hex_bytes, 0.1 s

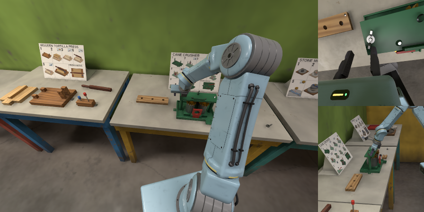R 149 521 619, 5 91 41, 99 0 -12, 43. Base. Camera 695, 0 71 71, 100 0 0

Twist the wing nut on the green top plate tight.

82B80C7A48048147EE687800800800
